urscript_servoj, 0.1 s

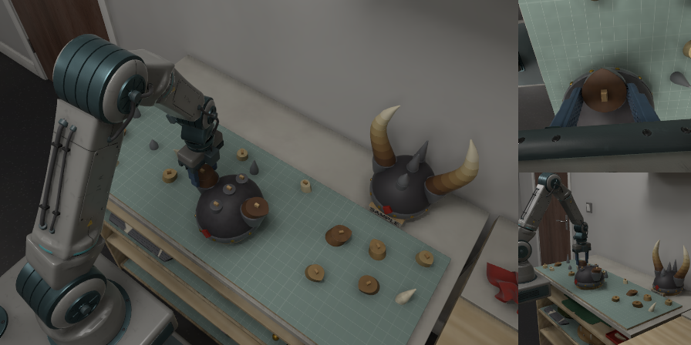R joints 4 25 14 122 -11 34 -73, 475 55 142, 0 0 -100, 100 0 0, 57. Torso joints 557. Base. Camera 9 -441 1042, 49 34 -80, 59 -80 2
servoj([0.0770, 0.4426, 0.2439, 2.1282, -0.1862, 0.5855, -1.2706])
rq_move(123)
set_torso([0.557])
set_base([0.000, 0.000, 0.0000])

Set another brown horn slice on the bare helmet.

rq_move(91)
set_base([0.000, 0.000, -0.0004])
